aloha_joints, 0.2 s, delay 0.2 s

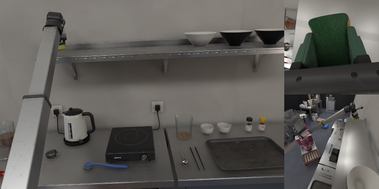R joints -49 127 384 408 10 -88 168, 694 912 671, 28 58 -77, 90 -44 0, 47. Camera 43 -448 804, 66 68 -32, 70 -71 -4
[-0.851, 2.210, 0.384, 0.408, 0.175, -1.533, 2.931, 0.50]

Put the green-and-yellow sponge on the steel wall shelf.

[-0.851, 2.209, 0.383, 0.407, 0.175, -1.533, 2.930, 0.47]
